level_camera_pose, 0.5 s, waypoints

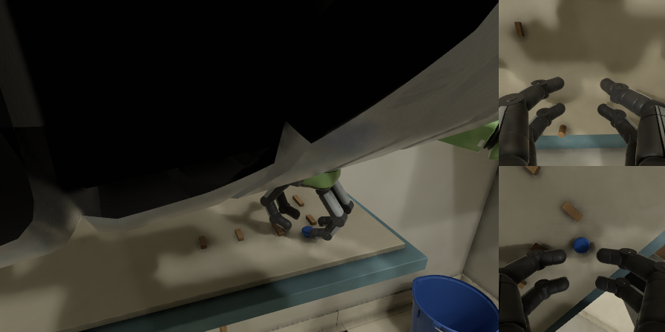R 82 297 409, 0 100 0, 86 0 -51, 31, tips 18 -24 131, 18 24 131, -18 23 131, -18 -23 130. L -229 198 458, 0 100 0, -97 0 -24, 42, tips 18 29 146, 18 -29 147, -18 -29 146, -18 29 147. Base. Camera 336, -1 41 91, 100 3 0
R521574352500600500586500449031t500500500i500500500m500500500r500500500 L443549364500600500403500476042t500500500i500500500m500500500r500500500 B500500500

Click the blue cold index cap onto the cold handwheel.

R521580353500600500586500449031 Lr500500499
